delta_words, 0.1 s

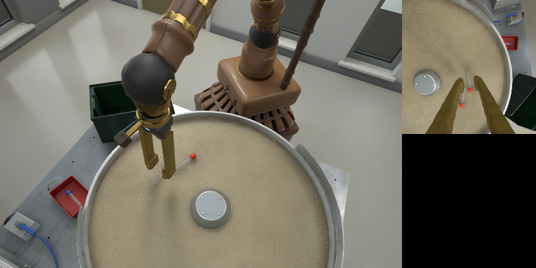R -77 662 360, 0 100 0, -85 0 52, 33. Camera 990, 5 81 58, 100 -6 0

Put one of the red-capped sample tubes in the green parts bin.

R down 8 tipaway 0
